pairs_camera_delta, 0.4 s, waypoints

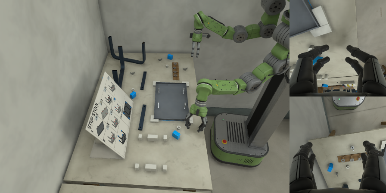R 385 -355 1581, 4 70 71, -21 70 -68, 126, tips 18 -74 147, 18 74 147, -18 74 147, -18 -74 147. L 286 175 1193, -10 89 45, 91 26 -31, 44, tips 18 30 146, 18 -30 146, -18 -30 146, -18 30 146. Base. Camera 1874, -4 -70 -71

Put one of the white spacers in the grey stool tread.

R: position x=-1 y=+0 z=+0 | L: position x=-94 y=-19 z=-7 rotation rx=+0.7 ry=+11.5 rz=+11.4 grip=-1 thumb thumb_x=+0 thumb_y=+0 thumb_z=+1 index index_x=+0 index_y=+0 index_z=+0 middle middle_x=+0 middle_y=+0 middle_z=+0 ring ring_x=+0 ring_y=+0 ring_z=-1
